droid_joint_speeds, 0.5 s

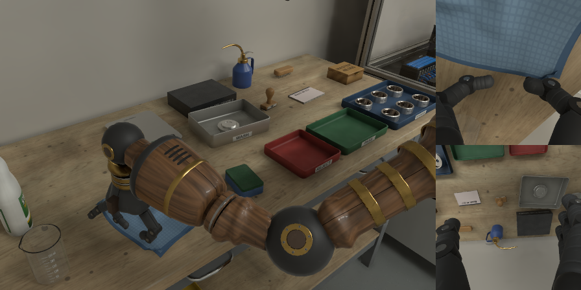R joints 112 -22 3 9 -113 -66, 671 21 1325, 0 0 -100, 0 100 0, 126, tips 0 -75 145, 23 74 147, 0 74 147, -23 74 147. L joints 24 52 70 47 -98 4, 519 640 925, 4 2 -100, -94 -35 -5, 34, tips 0 27 129, 23 -103 129, 0 -25 130, -23 -103 129. Torso joints 788. Camera -30 841 1522, 66 -51 -55, -61 -79 1

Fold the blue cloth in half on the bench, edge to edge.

[-0.17, 0.00, 0.32, -0.06, -0.16, 0.02, 0.00, 0.000, 0.000, 0.000, 0.000, 0.000, 0.000, 0.000, 0.000, 0.000, 0.000, 0.000, 0.000, -0.45, 0.30, 0.38, 0.42, 0.11, 0.41, 0.73, 0.000, 0.000, 0.000, 0.000, 0.000, 0.000, 0.000, 0.000, 0.000, 0.000, 0.000, 0.000, 0.000]
